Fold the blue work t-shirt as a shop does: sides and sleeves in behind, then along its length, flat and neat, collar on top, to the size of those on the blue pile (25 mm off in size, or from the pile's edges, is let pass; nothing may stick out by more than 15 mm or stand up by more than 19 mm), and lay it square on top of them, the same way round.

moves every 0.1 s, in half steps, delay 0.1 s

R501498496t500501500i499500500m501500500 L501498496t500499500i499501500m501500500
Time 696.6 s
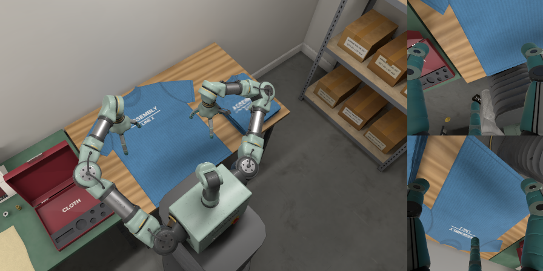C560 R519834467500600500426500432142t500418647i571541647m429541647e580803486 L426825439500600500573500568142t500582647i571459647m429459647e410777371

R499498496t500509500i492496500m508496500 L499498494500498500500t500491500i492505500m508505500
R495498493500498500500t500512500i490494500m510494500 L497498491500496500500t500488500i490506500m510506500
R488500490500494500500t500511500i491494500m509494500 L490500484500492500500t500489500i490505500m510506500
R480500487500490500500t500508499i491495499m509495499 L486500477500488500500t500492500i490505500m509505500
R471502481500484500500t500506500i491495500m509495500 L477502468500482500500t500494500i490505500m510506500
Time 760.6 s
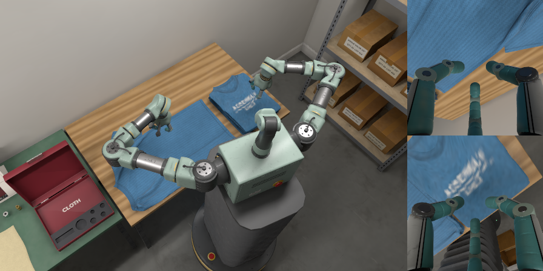C560 R585853528493598516581515443037t500473646i523513646m477513646e658791503 L462854471493599516409500459037t500527646i523487646m478487646e427798404

R455498501497516504500 L459500501497514504500i502499501
R445502501495520503500 L449502502497516504500
R437504502497524504500t500499500 L441504502497520506500t500501500
R427508502495526505500 L435508503497522506500
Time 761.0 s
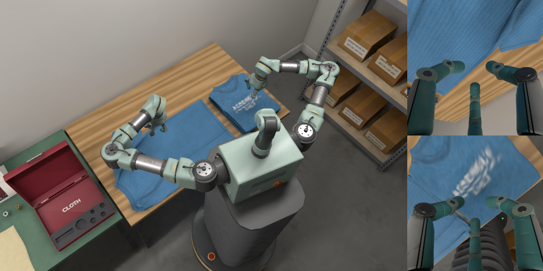C560 R578853529492599515575516436039t500472647i524514647m477514647e652792506 L456854472492599515406497465039t500528647i524486646m476486646e426798402

R418510503497528506500 L426512504497526508500
R414514504495530507500 L422516505497528508500
R412516506495532505500 L420518507497530508500
R414518508495534507500 L422520507497532508500
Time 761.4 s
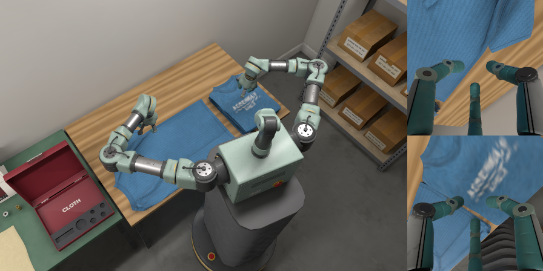C560 R565856529492599513564516425040t500472647i524514647m476514647e640794511 L444856473491599514402494479039t500528647i524486646m476486646e425797398

R414520508495534505500 L423522509497532508500
R417524508495534505500 L425524510497532508500
R417524508495532505500 L427526512497532506500
R419526511495532503500 L429528512497532506500
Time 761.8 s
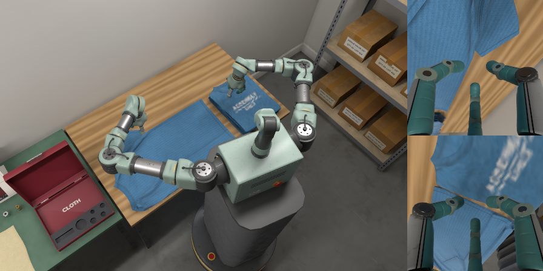C560 R551859531491599512547514413040t500472647i524514647m476514647e626798514 L431860474490599514401490497039t500528647i524486646m476486646e425798396

R421526511497532504500 L431528515497532506500
R423530511497532504500 L435528515497534508500
R425534514497532504500 L437530516497534508500
R427540514495532503500 L438536518497534508500
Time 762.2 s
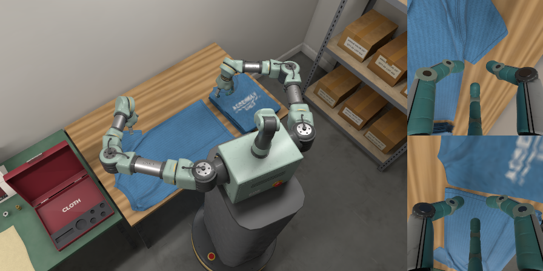C560 R537864533492599511530513406040t500472647i524514647m476514647e612803514 L419865477490599513402487516040t500528647i524486646m476486646e425799398

R431544515495532503500 L440542518497534506500
R433548515498530502500 L442546519497534506500
R437552516498528502500 L446546519497534506500
R441550514498526502500 L450546518497532506500
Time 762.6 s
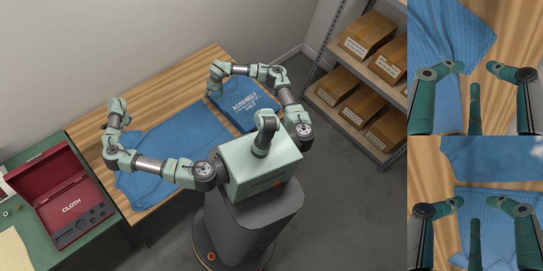C560 R525872535492599509512510401040t500472647i524514647m476514647e598808512 L408872480489599513408485535040t500528647i524486646m476486646e427802403

R449548512498524502500 L457544517497530506500
R458542511498522502500 L463538514497526506500
R464538508498518502500 L472534511499522504500
R472530508500514502500 L478526509499518504500
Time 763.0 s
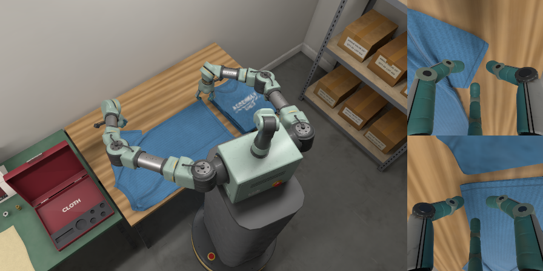C560 R515880538493599508498508400040t500472647i524514647m476514647e585813508 L400881483490599513416484552040t500528647i524486646m476486646e429806409

R479522505500512502500 L485520508499514504500
R487516504 L489512504500510502500
R492510501500506500500 L493506503500506502500
hold
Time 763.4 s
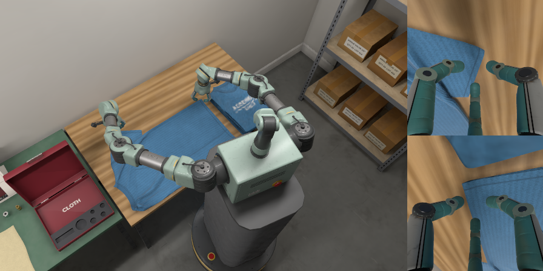C560 R510885539493599508490507401040t500472647i524514647m476514647e578816505 L396885484489598514421483559040t500528647i524486646m476486646e432809414

hold
hold
R504496499
hold
hold
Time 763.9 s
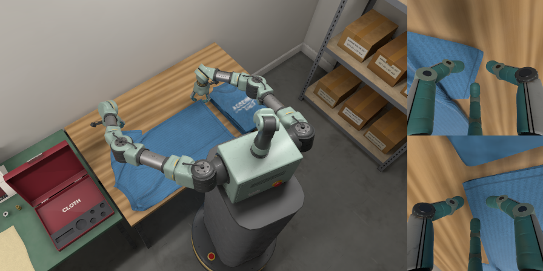C560 R510886539494599508489507401040t500472647i524514647m476514647e577816504 L395886485489598514422483560040t500528647i524486646m476486646e432809415

hold
hold
R505496497 L506494499
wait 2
L505496497
R504496499 L505496497
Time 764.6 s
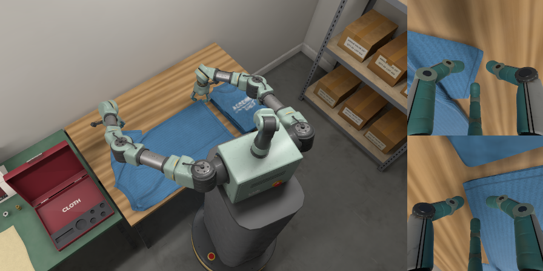C560 R510886539494599508489507401040t500472647i524514647m476514647e577816504 L396886485489598514422483560040t500528647i524486646m476486646e432809415

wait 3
Re490486498
Re488470502
Re489464502
Re488466500
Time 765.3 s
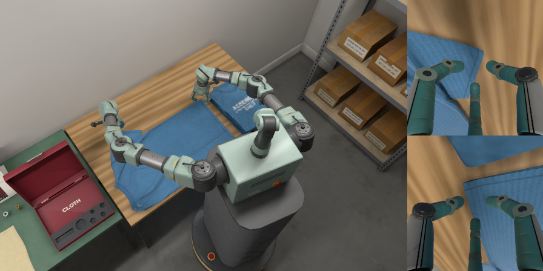C560 R510886539494600508489507401040t500472647i524514647m476514647e577814505 L396886485489598514422483560040t500528647i524486646m476486646e432809414

Re484466499
Re482464497
Re478472496
R505500497 L504498499
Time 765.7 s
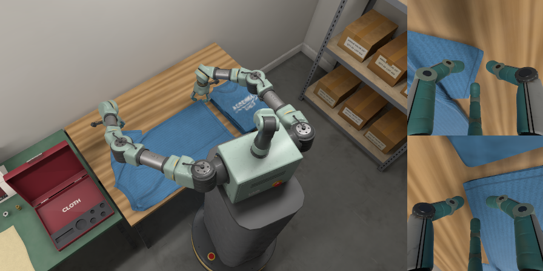C560 R510886539494599508489508401040t500472647i524514647m476514647e576808506 L396886485489598514422483560040t500528647i524486646m476486646e432809414

R502504498498500498500 L504504501498500500500
R502512500 L504512503494500499500
R502520502497500493500 L501520504492500497500
R504528503497500491500 L501528504492500497500
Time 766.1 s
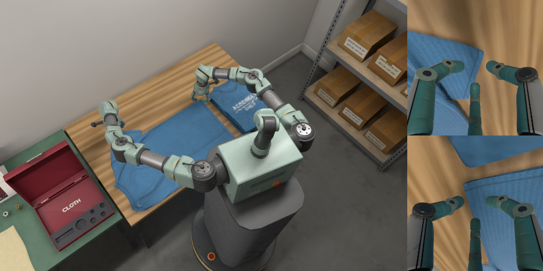C560 R510887539495600508489507401040t500472647i524514647m476514647e574806505 L396887485489599513422484560040t500528647i524486646m476486646e433810416

R502536502497500491500 L501534504492500497500
R502540500497500493500 L504538503492500499500
R502542498 L504538503
R504540499498500498500 L504540499
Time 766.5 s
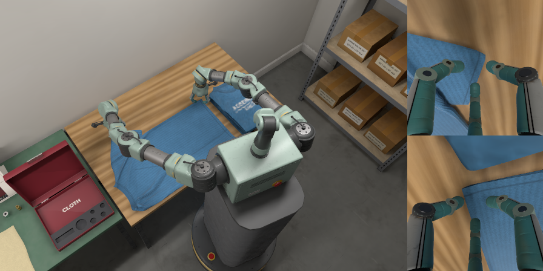C560 R509893541499600506489506401040t500472647i524514647m476514647e567811500 L395893486492599508422488561040t500528647i524486646m476486647e438814424

R505538497500500498500 L504536499
R505530493 L505530495e571536573
R508522489 L509522493e571532571
R510514489 L512514492e547520546
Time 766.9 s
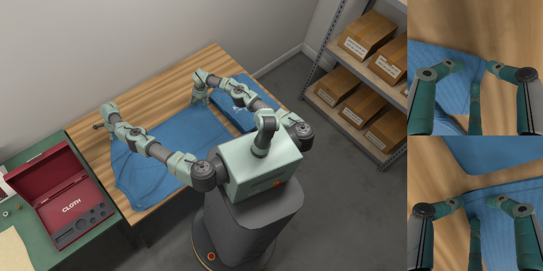C560 R509899541500600505489505401040t500472647i524514647m476514647e558818491 L395899487492599507422489561040t500528647i524486646m476486647e445819432

R512508492 Le516512513
R512502492 L510500489
Le495504493
Li499498501e493504491
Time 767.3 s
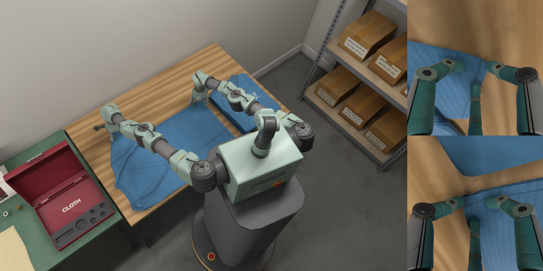C560 R509902541500600505490505401040t500472647i523514646m475514647e555820488 L395902487492599507422489561039t500528647i525488646m477487646e451821439

Ri501501500 Lm499498501e491504490
Li500497501m499497501e492504488
Le492504488
Ri502501501 Li500496501e492504488
Le492504488
Rt500504500i499499501m503499500 Lt500497500i497499501m502499501e490504488
Rt500505500i497498500m504498500 L510502491500500500500t500495500i496501501m504501501e485502483
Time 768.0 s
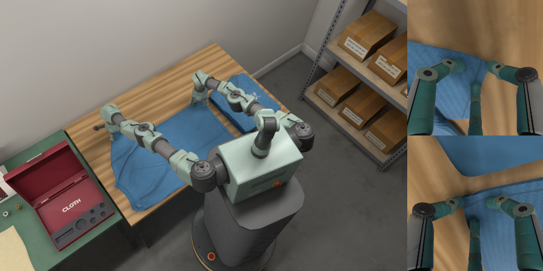C560 R509902541500600505489505401040t500472647i524514646m475514646e555821488 L395902487492599507422489561039t500528647i524487646m476487646e452821439

R510504491t500505500i496498500m504498500 Lt500495500i495501500e480502476
Rt500505500i496498500m504498500 L510504489t500495500i495502500m505502500
Rt500505500i496498500m505498500 Lt500495500i495502500m505502500
Rt500505500 Lt500495500i495502500m505502500
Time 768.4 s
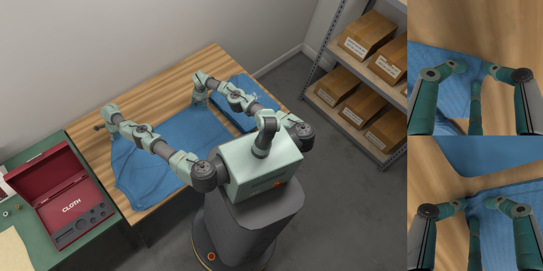C560 R509902540500600505489505401032t500478647i521512646m478512647e555821488 L395902487492599507422489562030t500523647i521489647m479489647e449821436

Rt500505500i496498500m505498500 Lt500495500i495501500m505501500
Rt500505500i496498500m505498500 Lt500495500i495501500m505501500
Rt500505500i496498500m502500500 Lt500495500i495501500m505501500
Rt500505500i496498500m500501500 Lt500495500i495501500m505501500
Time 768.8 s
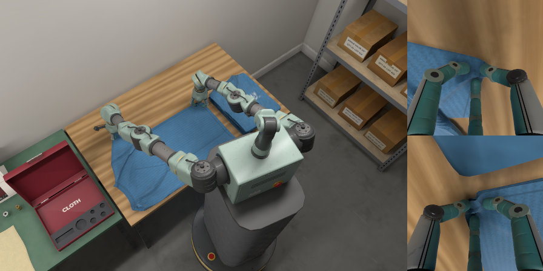C560 R509902540500600505489505401024t500484647i519511646m481510647e555821488 L396902487492599507422489562019t500516647i516492646m484492646e448820435

Rt500505500i496498500 Lt500495500i496502500m504502500
Rt500506500i499500500 Lt500495500i496502500m504502500
Rt500506500 Lt500495500i496502500m504502500
Rt500506499i501500500 Lt500495500i496502500m504502500
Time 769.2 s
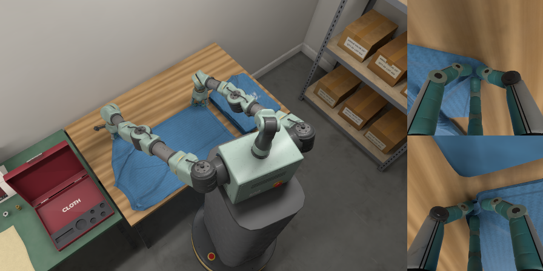C560 R509902540501600505489505401019t500490647i517510647m480510647e555821488 L396902487492599507422489562009t500510647i513494646m488494646e448821435

Rt500507499 Lt500494500i495502500m504502500
Rt500507499 Lt500494499i495502500m501500500
Rt500506499 Li495502500
Rt500510494i488492494m513493494 Lt500498498i494503499m500500499
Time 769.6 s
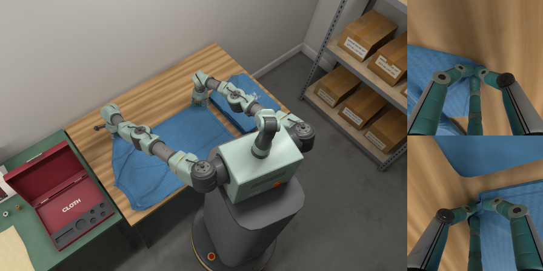C560 R509902540500600505489505401016t500496647i518511646m480511647e555821488 L396902487492599507422489562003t500506648i509495647m489493647e448820435

Rt500519487i475485485m526485485 Li494503499
R509502495t500525480i467480474m534481475 Lt500489494i488507492m513508493
Ri469482476m530483477 Lt500478487i476513481m525515483e509506508
Rt500523482i470482477m529483478 Lt500470479i468519468m534520471e511506510
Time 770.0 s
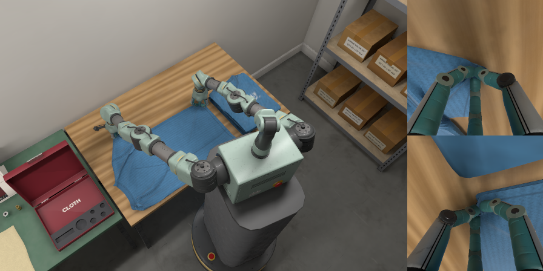C560 R509902540501600505490505401006t500501645i513509644m486508644e555821488 L395902487492599507422489561001t500505647i506497647m488493647e448820435

Rt500522482 Le514506513
Le516506515
Le516506515
Le516506515
L506500491
L505496493
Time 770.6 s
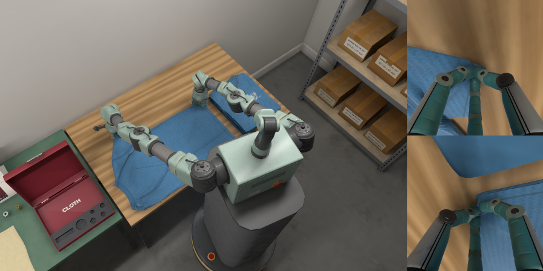C560 R509902540501600505490505401006t500501644i513508644m486508644e555821488 L395902487492599507422489562000t500504647i505496646m489494646e447820434

L503488492
L505476493
L506466491
L508460489
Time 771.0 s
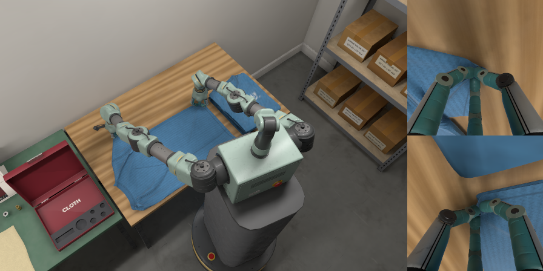C560 R509902540501600505489505401006t500501644i513508644m486508644e555821488 L395900487492599507422489562000t500504647i505496646m489493646e446820433

L510462489
L510468491
L509478493
hold
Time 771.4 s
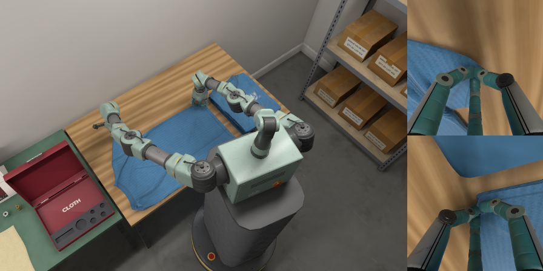C560 R509902540501600505490505401006t500501644i513508644m486508644e555821488 L396895486491599507422489561000t500504647i505496646m489493646e439815426

hold
hold
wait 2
R507498495 L505494497500502500500
R507496495 L505490497
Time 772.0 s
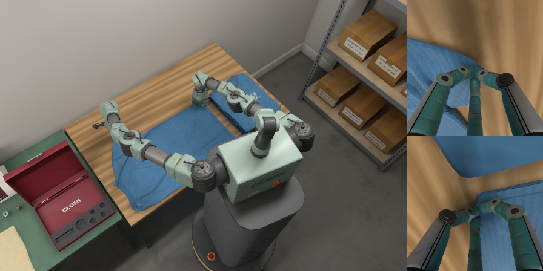C560 R509902540501600505490505401006t500501644i513508644m486508644e555821488 L396894485492599507422489561000t500504647i505496646m489493646e438814424

R507492497502500500500e514494514 L505482495502504502500
R507488497e528486527 L507476493e490482488
R507482497504500501500e542474541 L510468489
R510478491506500503500e550468551 L512460488
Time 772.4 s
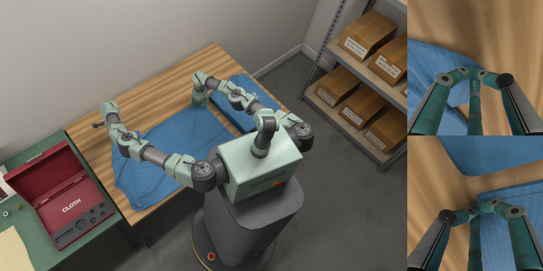C560 R509902541501600506490506401005t500501644i513508644m486508644e556820489 L396893485491599507423488563000t500504647i505496646m489493646e437813422

R512472490506500503500e549464547 L515448484502502502500
R514470486506500503500 L518442479
R514468486506500503500 L525438474502504502500
R515468482508500503500 L526436468
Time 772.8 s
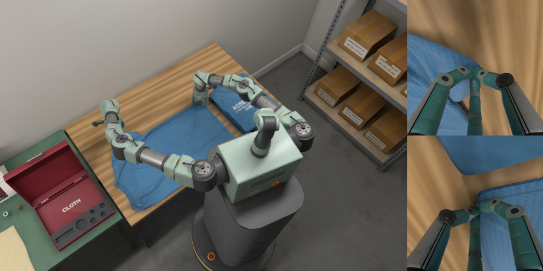C560 R510898540500600509490509401005t500501644i513508644m486508644e565814498 L398885483490599508424487563000t500504647i505496646m489493646e432807416

R515470482508500503500 L530436465502504500500
R517472481505500505500 L533436461
R517474481505500505500 L538440458500504500500
R519476481505500505500 L538442454500504500500
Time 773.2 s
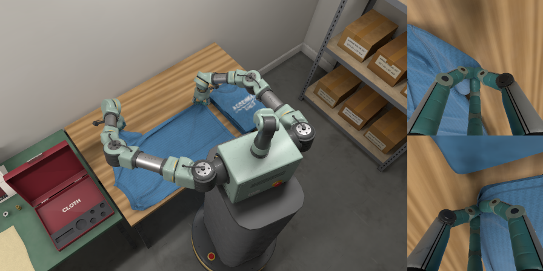C560 R512894538498599513489513401005t500501644i513508644m486508644e573807504 L403875477489599509425486565000t500504647i505496646m489493646e428801406

R517478481 L541446450500504500500
R518480479503500505500 L541450446500504500500
R518482479503500505500 L546456443500504500500
R520484477505500505500 L548460441500504500500
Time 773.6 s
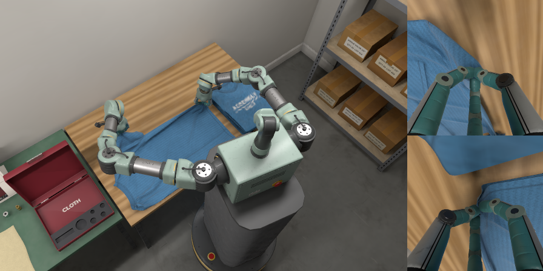C560 R514890535495599516489515402005t500501644i513508644m486507644e579803507 L409866469489599510427485566000t500504647i505496646m489493646e425795395

R522486477505500505500 L551464440500504500500
R522488475503500505500 L551468440
R520488477503500505500 L551474438498504500500
R520490475503500505500 L553478436
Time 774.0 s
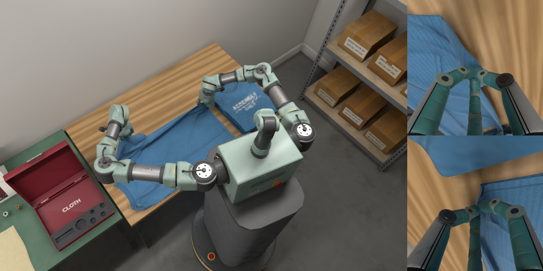C560 R517888531492598518489517402005t500501644i513508644m486507644e584800510 L417861460489599510428485568000t500504647i505496646m489493646e423793384

R520492475503500505500 L554484434498504498500
R522494475503500505500 L554488434
R522494475503500507500 L554492434498504498500
R520496475503500507500 L553496436498504498500
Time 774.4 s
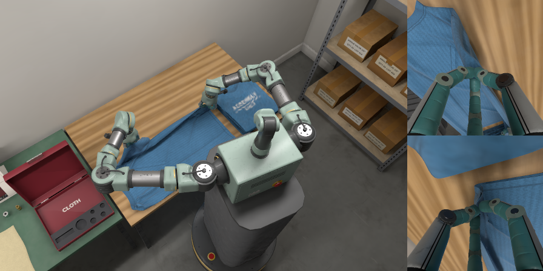C560 R520888528490597520488519403005t500501644i513508644m486507644e589798511 L424859450490599510429486569000t500504647i505496646m489494646e423792374

R520496477503500507500 L551502440
R518498479503500505500 L546506445498504498500
R517500483503500505500 L541508450
R515500484 L536508457
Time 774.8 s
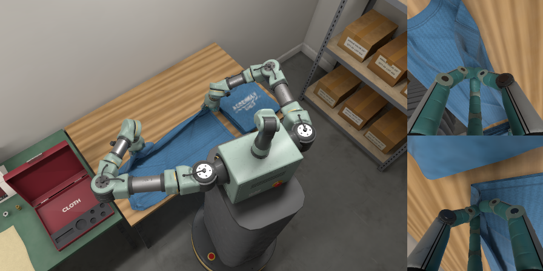C560 R523887524487597522488521403005t500501644i513508644m486507644e593797513 L433859439491599510431487571000t500504647i505496646m489494646e424793366

R512502488502498502500 L530508465498502500500
R510500489502498502500 L523508473498502500500
R507500493 L517504481
R507498495 L512502488
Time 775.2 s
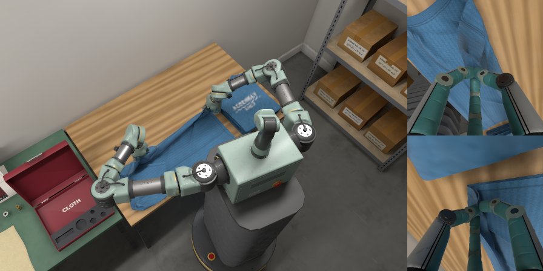C560 R524888522485596523488522403005t500501644i513508644m486507644e595798513 L438861434491599509431488572000t500504647i505496646m489494646e425794361

hold
R505498497
hold
R502498498
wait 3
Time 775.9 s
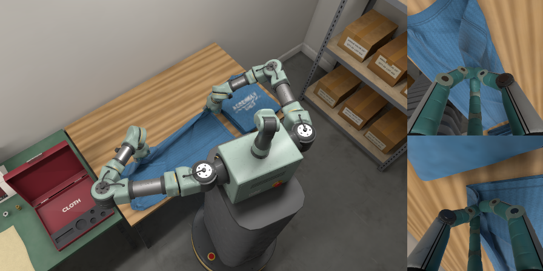C560 R525888522485596523488522403005t500501644i513508644m486507644e596798513 L439862433492599509431488572000t500504647i505496646m489494646e425794360

hold
R502498500 L502498498
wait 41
R503498496 L505498497
R505498497 L507500495
R507498493502500502500 L510504489
R509500493 L515508484498502498500
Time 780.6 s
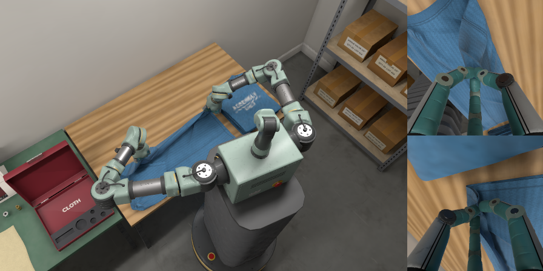C560 R524888522485596523488522403005t500501644i513508644m486507644e596798513 L439862433492599509431488572000t500504647i505496646m489494646e425794360

R510500489 L520514479
R510502488502500502500 L523520473
R513504484502500502500 L528526468498502500500
R515506482503500505500 L531532463498502498500
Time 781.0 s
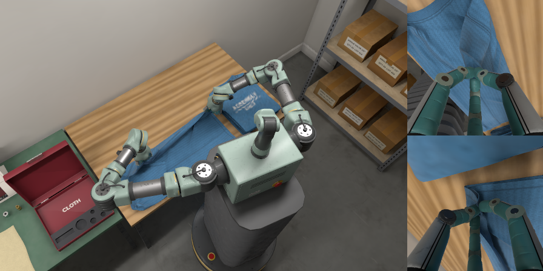C560 R526888521484596524488522403005t500501644i513508644m486507644e597798513 L441865430493599508432489572000t500504647i505496646m489494646e426795358

R517506481503500505500 L533538461498504498500
R517508483503500505500 L533542459498504498500
R515510482503500505500 L533544463496504497500
R515510482503500505500 L531546463
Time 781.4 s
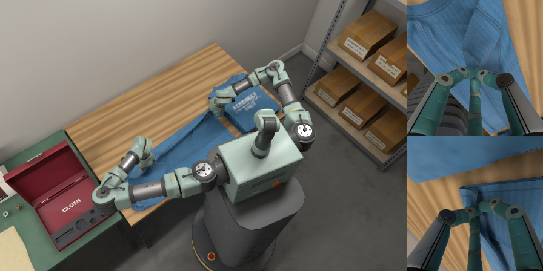C560 R528890518481595526487524404005t500501644i513508644m486507644e600800514 L446871424494600507433491574000t500504647i505496646m489494646e426796355

R515512484503500505500 L528546466496502497500
R514512486503500505500 L526546468496502497500
R514512486503500505500 L523546473496504497500
R513512486503500505500 L522546475497504495500
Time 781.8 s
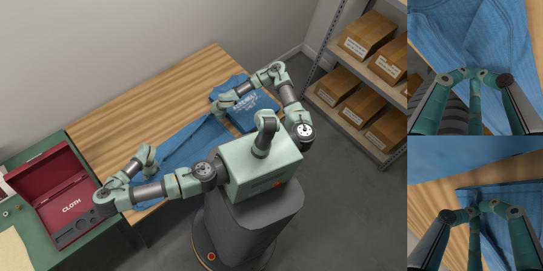C560 R530892515479594527487525404005t500501644i513508644m486507644e602802514 L450879418495600505434493575000t500504647i505496646m489494646e427798354

R512514488503500505500 L520546479497504495500
R510514489503500505500 L517544483
R510514489 L513544486496504497500
R508514491504500503500 L510540489
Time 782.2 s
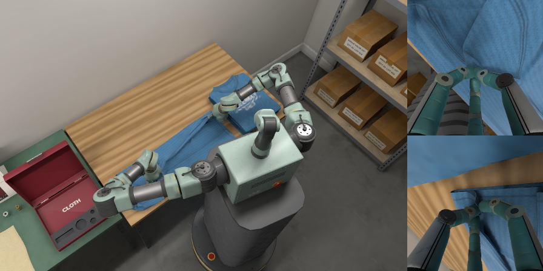C560 R531895514477593529486527405005t500501644i513508644m486507644e604805514 L453887414498600503435496576000t500504647i505496646m489494646e427800355

R507512493504500503500 L508536491496502497500e496510526
R505510495504500503500 L507530495496502497500
R505506497 L505524497
R505506497502500502500 L502518498
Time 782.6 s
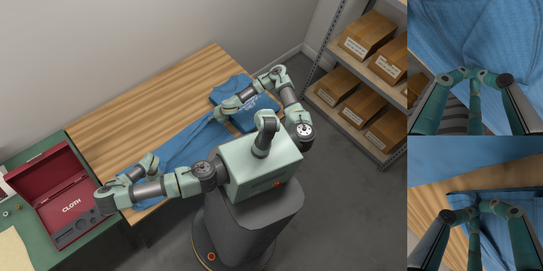C560 R532897513475592531486528405005t500501644i513508644m486507644e604807513 L455894413499600501436499577000t500504647i505496646m489494646e426801358

L502514498
R503502496
hold
L502500498
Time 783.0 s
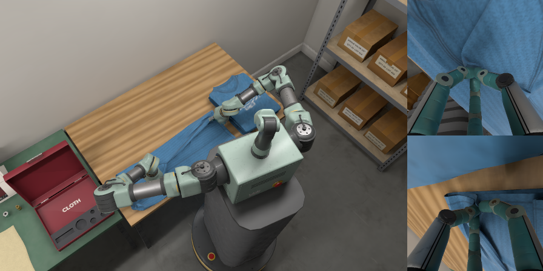C560 R532898512475592531486528405005t500501644i513508644m486506644e605808513 L455897413500600500437500578000t500504647i505496646m489494646e426802360

R502498500 L502498498
hold
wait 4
L502492500
R502496498 L500486502500502500500
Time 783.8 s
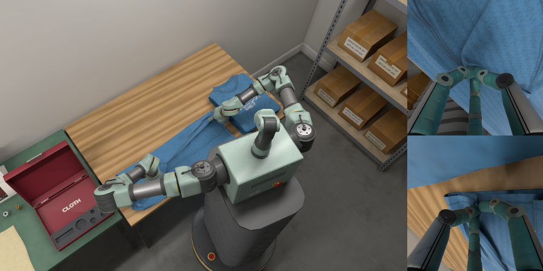C560 R532898512475591531486529405005t500501644i513508644m486506644e605808513 L455897413500600500437500578000t500504647i505496646m489494646e426802360

L495474507
R502494498 L490464512
R500494500 L485450520502502502500
R500492500 L480440525504504503500
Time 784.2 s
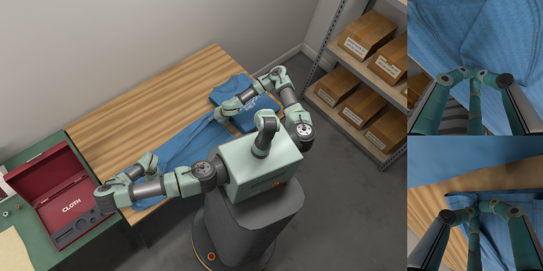C560 R532898512475591531486529405005t500501644i513508644m486506644e605808513 L453893414500600501438500578000t500504647i505496646m489494646e426801359

R500492500 L472432534505504505500
R500490500 L467430539505504505500
R500492500 L462434546507504507500
R498492500 L457438550509506508500
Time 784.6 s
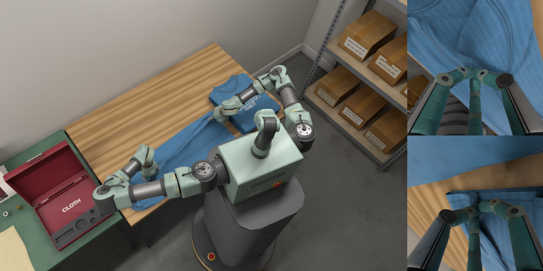C560 R532897513475591531486529405005t500501644i513508644m486506644e605808513 L448883420498600503439496579000t500504647i505496646m489494646e426799357

R498492500 L454444555511506510500
R498490500 L452448557511506510500
R500490500 L452456559511504510500
R500492500 L454464555511504510500
